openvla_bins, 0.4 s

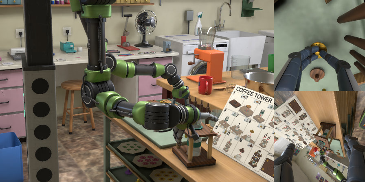R 204 133 1371, 38 42 82, -85 52 12, 126, tips 0 -75 146, 12 74 147, -12 74 147. L 223 117 2089, -3 96 27, 99 6 -13, 1, tips 0 9 146, 12 -10 147, -12 -10 147. Base. Camera 725, 2 -96 -27

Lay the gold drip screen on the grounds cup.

128 128 128 128 128 128 255 128 128 128 128 128 128 128 128 128 127 121 124 128 128 128 0 128 128 128 128 128 128 128 129 128 128 128 128
